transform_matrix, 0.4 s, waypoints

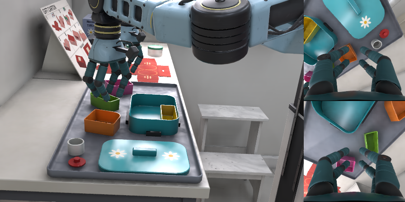R 476 -149 125, 2 2 -100, 83 56 3, 22, tips 19 -19 130, 19 19 131, -19 19 131, -19 -19 131. L 507 119 138, -2 -2 -100, 69 73 -3, 24, tips 19 20 131, 19 -20 131, -19 -20 131, -19 20 131. Base. Camera 447 908 422, -6 -93 -36, -100 4 6
right matrix: -0.557 0.830 0.022 0.476 0.830 0.557 0.020 -0.149 0.004 0.030 -1.000 0.125; gripper: 0.022; thumb: 0.019 -0.019 0.130; index: 0.019 0.019 0.131; middle: -0.019 0.019 0.131; ring: -0.019 -0.019 0.131
left matrix: -0.728 0.686 -0.021 0.507 0.686 0.727 -0.020 0.119 0.002 -0.030 -1.000 0.138; gripper: 0.024; thumb: 0.019 0.020 0.131; index: 0.019 -0.020 0.131; middle: -0.019 -0.020 0.131; ring: -0.019 0.020 0.131
base: 0.000 0.000 0.000

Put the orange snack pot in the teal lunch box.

right matrix: -0.688 0.725 0.026 0.504 0.726 0.688 0.029 -0.189 0.003 0.039 -0.999 0.127
left matrix: -0.961 0.275 -0.008 0.535 0.275 0.961 -0.033 0.084 -0.002 -0.034 -0.999 0.071; thumb: 0.019 0.020 0.130; index: 0.019 -0.021 0.132; middle: -0.019 -0.021 0.132
